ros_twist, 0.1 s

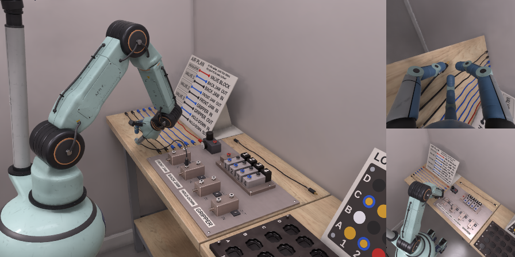R 367 265 34, -12 78 -62, 81 44 39, 24, tips 0 -20 146, 17 10 146, -17 10 147. Camera -279 -1015 755, 53 73 -44, 81 -59 -2

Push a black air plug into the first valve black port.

twist: {linear: {x: -0.004, y: 0.010, z: -0.021}, angular: {x: 0.00, y: 0.00, z: 0.00}}
gripper: {position: 0.024}
thumb: {thumb_x: 0.000, thumb_y: 0.000, thumb_z: 0.000}
index: {index_x: 0.000, index_y: 0.000, index_z: 0.000}
middle: {middle_x: 0.000, middle_y: 0.000, middle_z: 0.000}
